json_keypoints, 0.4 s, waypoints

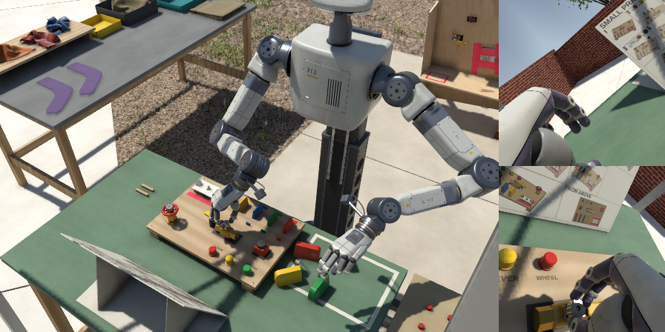R 549 -103 943, 1 0 -100, 80 -59 0, 15, tips 14 32 123, 24 62 126, 6 62 125, -10 43 56, -22 42 51. L 590 274 1007, 48 -12 -87, -84 21 -50, 41, tips 15 -19 124, 24 -75 126, 7 -74 125, -10 -40 66, -22 -39 60. Base. Camera 1294 532 2013, -61 -44 -65, -57 82 -3
{"right": {"points": [548.6, -103.4, 1063.3, 535.4, -92.7, 943.3, 563.1, -113.3, 943.3], "thumb": [14.0, 32.2, 123.4], "index": [24.0, 61.8, 125.5], "middle": [6.1, 61.6, 124.6], "ring": [-9.7, 43.2, 55.7], "little": [-21.8, 41.7, 50.9]}, "left": {"points": [532.3, 288.2, 1111.3, 564.8, 280.5, 992.1, 615.9, 267.8, 1022.4], "thumb": [15.3, -18.8, 124.5], "index": [23.6, -74.6, 125.5], "middle": [6.5, -74.5, 125.4], "ring": [-10.0, -40.3, 65.9], "little": [-21.7, -38.7, 59.9]}, "base": [0.0, 0.0, 0.000]}

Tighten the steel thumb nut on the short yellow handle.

{"right": {"points": [549.2, -102.2, 1067.9, 529.1, -99.3, 947.8, 569.6, -106.1, 947.9], "thumb": [14.0, 29.1, 123.4], "index": [23.5, 64.9, 125.5], "middle": [6.1, 64.6, 124.6], "ring": [-9.8, 42.6, 55.9], "little": [-21.3, 41.2, 51.5]}, "left": {"points": [532.3, 289.0, 1111.1, 564.8, 281.2, 991.9, 615.9, 268.6, 1022.2], "thumb": [15.3, -18.5, 124.5], "ring": [-10.1, -40.4, 65.6], "little": [-21.4, -38.7, 59.9]}}
